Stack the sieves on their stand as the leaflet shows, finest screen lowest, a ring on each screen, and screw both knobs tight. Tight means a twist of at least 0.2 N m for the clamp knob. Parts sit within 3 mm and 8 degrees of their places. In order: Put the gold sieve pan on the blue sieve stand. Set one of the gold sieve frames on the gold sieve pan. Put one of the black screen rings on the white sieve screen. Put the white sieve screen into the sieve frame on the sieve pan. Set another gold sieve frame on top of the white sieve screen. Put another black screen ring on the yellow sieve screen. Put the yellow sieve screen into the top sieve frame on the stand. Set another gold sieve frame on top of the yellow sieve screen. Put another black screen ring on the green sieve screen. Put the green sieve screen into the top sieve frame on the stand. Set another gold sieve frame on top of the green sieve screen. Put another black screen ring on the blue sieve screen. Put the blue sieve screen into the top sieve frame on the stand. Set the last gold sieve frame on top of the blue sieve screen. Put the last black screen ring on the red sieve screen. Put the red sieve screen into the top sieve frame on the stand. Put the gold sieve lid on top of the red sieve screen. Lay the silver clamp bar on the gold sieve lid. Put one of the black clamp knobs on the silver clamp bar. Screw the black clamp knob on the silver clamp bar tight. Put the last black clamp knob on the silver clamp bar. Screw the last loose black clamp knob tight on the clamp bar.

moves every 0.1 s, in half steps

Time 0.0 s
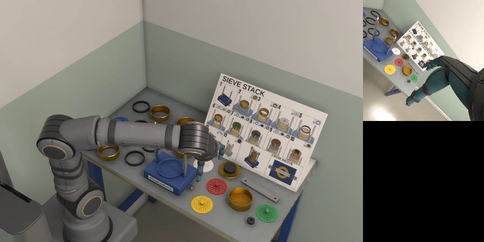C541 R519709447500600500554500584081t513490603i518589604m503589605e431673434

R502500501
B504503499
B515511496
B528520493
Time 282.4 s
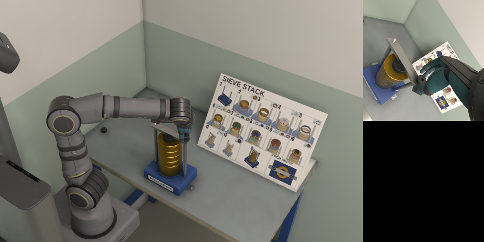C541 R504741511500600499518501598036t512515605i518563605m504564606e426689473

R504500498502332501500t500504500i500497500m500496500
R504500498502332501500t500510500i500491500m500491500
R504500498502348501500t500505500i500495500m500496500
R504500498502430501500t501510498i500494499m500497499
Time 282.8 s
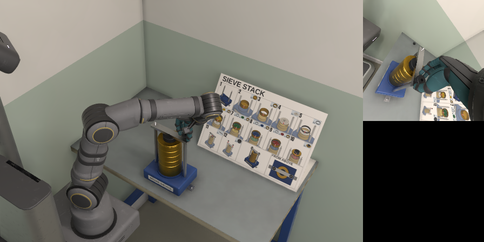C541 R504741511500600500436500577024t513520605i518557605m504557606e450692467

R503500499500526500500t502520493i499489496m500495497
R499498502500604500500t503530487i499482493m500491496
R498498503500646500500t503529487i499482493m500491496
R500498504500662500500t503529487i499481493m500490497e343482537
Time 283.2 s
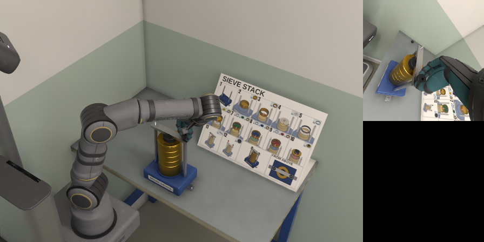C541 R505741511500600499458501591018t513525604i518554604m503556604e443690468

R500498504500668500500
R501498503501670498500t504530486m501491497
R503498502501672498500e342534581
R503498502501672498500
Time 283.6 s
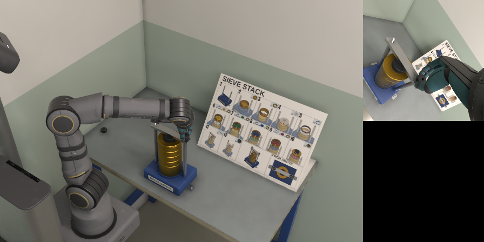C541 R504741511499600499542501591018t512525604i517554605m503556605e419690476

R504498500501672498500e378576625
R504498500502670497500e406598651
R503498499500670496500
R504498498499670497500e484632678
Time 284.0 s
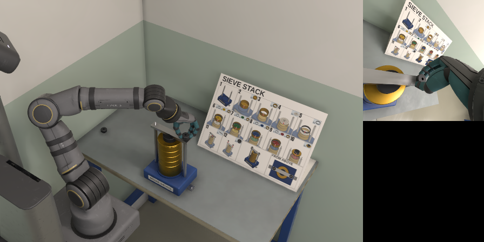C541 R504741512499600500597501526018t512526604i517555605m503557605e403702495

R504500498499672497500t503522492i500485495m500492497
R504500498498672499500t501507498i500494498m500497499e570626649
R505500496497658498500t500499500i499500500m500500499
R503502495497574498500t500498500i499500500m500501500
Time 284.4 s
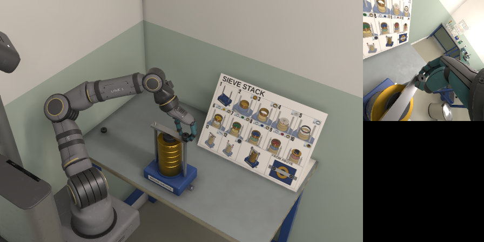C541 R505741512499600501582501443020t513525604i518557605m503558605e409721519

R502500497498478499500t500498500i499501500m500501500e485488486
R499500497500396500500t500498500i500501500m500502500
R499500497500356500500t500493500i500505500m500506500e432400382
R499500497498340499500t500492500i500507499
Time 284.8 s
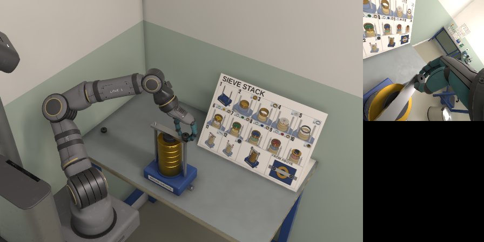C541 R505740511499600501594501465026t512521604i517560606m503560605e405716513

R501502498499336497500t500494500i500507499m500503500e491376332
R503504499499334497500i500502500
R504508498501334498500i500499500e572400342
R504508498500334500500e605420365
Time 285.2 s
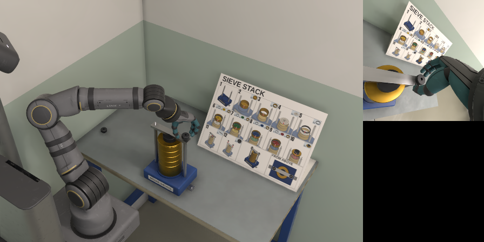C541 R504740511499600500587500549036t512516604i517565605m503563605e406697487

R504506498500332500500e629440394
R506504499501332498500
R506502499501332498500
R504502498503332499500
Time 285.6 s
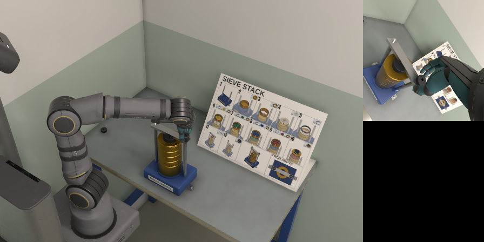C541 R504741511499600499529501596035t512516604i517564605m503563605e426689472

R504500498503332499500t500502500i500498500m500497500
R502500497502332501500t500508500i500493500m500492500
R504500498502340501500t500511500i500489500m500489500
R504500498502382501500t501502500i500499500m500499500
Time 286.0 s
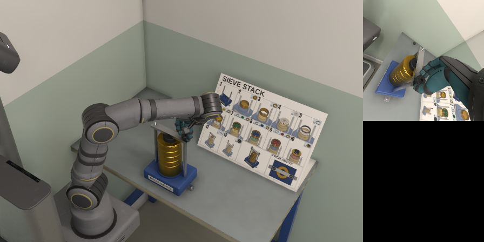C541 R504741511501600500436501577024t513521604i517558605m503557605e450692467

R503500499502430501500t501510498i500495499m501499499
Rt502521492i500489496m501496497
Rt503529487i500482493m501491496
Rt502527488i500484494m500492497
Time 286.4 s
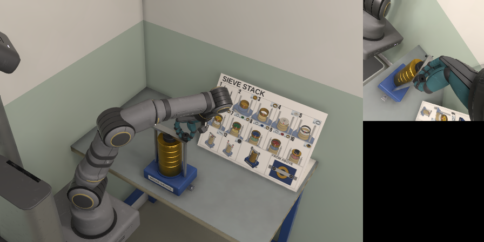C541 R505741511500600501416500554019t514524603i518555604m504556604e457694468

Rt502528488i499482494m500489497
R499498502498508499500
R498498503498548499500i498482493
R498498503498596499500t502529487m501491496
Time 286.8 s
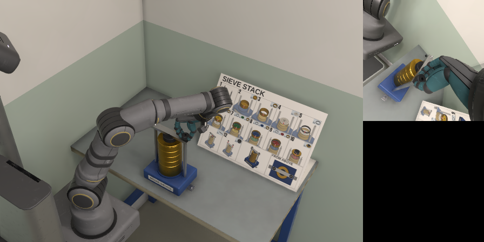C541 R505741511500600500418500558017t514524604i517554605m503554605e456694468

R498496503500636500500
R501498503500658500500
R501498503502666501500e342482531
R501498503503668499500
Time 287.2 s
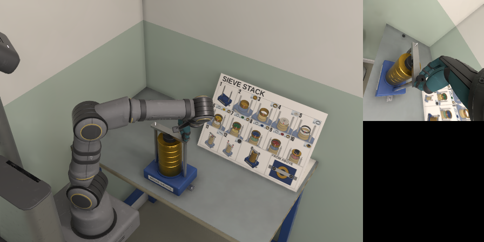C541 R504741511500600499479501598018t514524604i516554604m504555604e437689469

R502498501503668499500
R502498501501668498500e346532574
R503496499500668500500
R503496499501668498500e380572621
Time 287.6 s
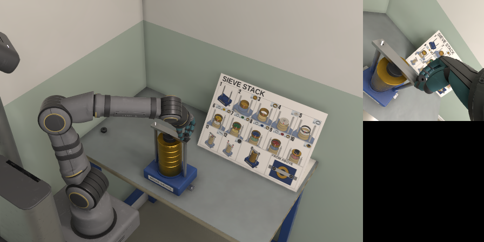C541 R504741511499600500562501579018t513525604i516554604m504556605e414692478

R503496499501668498500
R503498499499668497500e443614672
R504498498498668499500t502527488m500488496
R504498498498670499500t501521492i501485495m500491497e528630671
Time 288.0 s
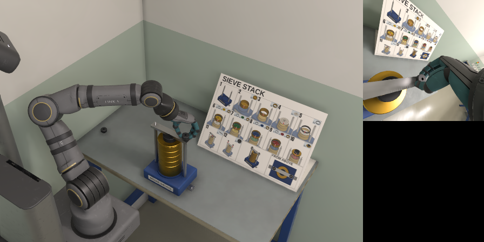C541 R504741512499600501599501514018t514526604i516556605m504557605e402707501

R504498498497670501500t500507498i501495499m500497499
R502500497496654500500t500499500i499500500m501500500e589602619
R502500497497572501500t500499500i499501500m501501500
R499500497498476499500t500498500i499501500m500502500
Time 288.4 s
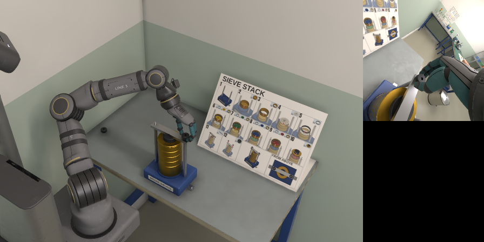C541 R505741512500600500573500432022t513523604i516557605m504558606e411722520

R499498497500396500500i499502500m500502500e440436423
R498498499500356500500t500493500i499506500m500506500
R501500498498340499500t500492500i501507500m500505500e457384349
R501502498499336497500t500494501m500503500
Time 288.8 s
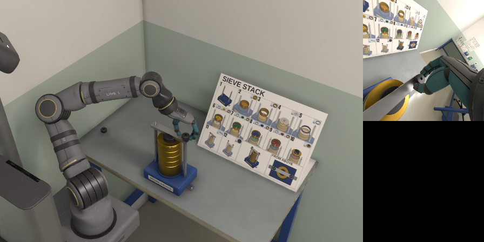C541 R504740512499600500599501486032t513518604i516563605m504563606e403710506

R501506498501334498500t499497500i502501500e534384328
R502508497500334500500i501498500
R504508498498334499500
R506506499499332497500
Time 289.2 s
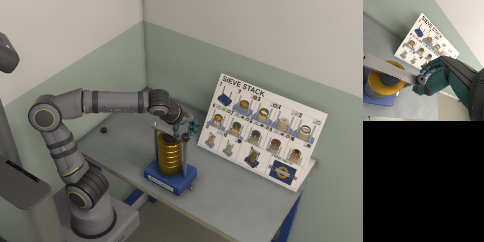C541 R504740511499600500575501567035t513515604i517563605m504563606e410694481

R506504499501332498500
R504504498503332499500
R504502498503332499500
R504500498502332501500t500502500i500497500m500497500
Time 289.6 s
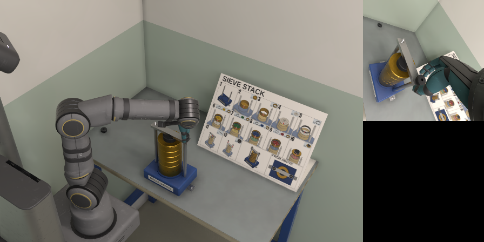C541 R504741511500600499496501600035t512515604i517563605m504563606e432689470

R504500498502332501500t500508500i500492500m500491500e659528479
R504500498502348501500t500507500i500493500m500493500
R504500498502430501500t501509499i500495499m500497499
R501498498502526501500t502518495i500490497m500496498
